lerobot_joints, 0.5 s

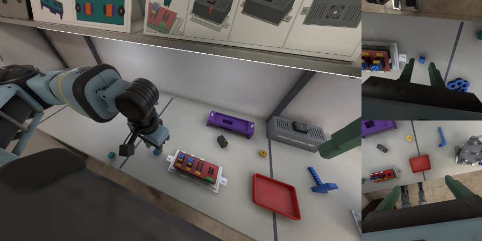R joints 156 49 -87 120 -57 102 -104, 383 -201 258, 0 0 -100, 0 -100 0, 110. L joints 119 52 -85 136 89 -93 -105, 371 193 49, 0 1 -100, 17 99 0, 36. Torso joints 303. Base. Head 23 49. Camera 218 30 421, 61 26 -75, 39 -92 0
{"right_j1.pos": 155.9, "right_j2.pos": 48.7, "right_j3.pos": -87.0, "right_j4.pos": 120.3, "right_j5.pos": -57.3, "right_j6.pos": 101.8, "right_j7.pos": -104.3, "right_grip.pos": 100, "left_j1.pos": 119.3, "left_j2.pos": 51.7, "left_j3.pos": -85.2, "left_j4.pos": 136.0, "left_j5.pos": 89.2, "left_j6.pos": -93.2, "left_j7.pos": -105.3, "left_grip.pos": 33, "t1.pos": 303.2, "forward.pos": 0.0, "left.pos": 0.0, "turn_left.pos": 0.0, "pan.pos": 22.8, "tilt.pos": 48.6}

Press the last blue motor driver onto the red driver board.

{"right_j1.pos": 156.0, "right_j2.pos": 48.7, "right_j3.pos": -87.0, "right_j4.pos": 120.4, "right_j5.pos": -57.3, "right_j6.pos": 101.8, "right_j7.pos": -104.3, "right_grip.pos": 100, "left_j1.pos": 116.7, "left_j2.pos": 52.0, "left_j3.pos": -86.8, "left_j4.pos": 136.0, "left_j5.pos": 85.4, "left_j6.pos": -91.7, "left_j7.pos": -106.2, "left_grip.pos": 33, "t1.pos": 303.2, "forward.pos": 0.0, "left.pos": 0.0, "turn_left.pos": 0.0, "pan.pos": 22.8, "tilt.pos": 48.6}
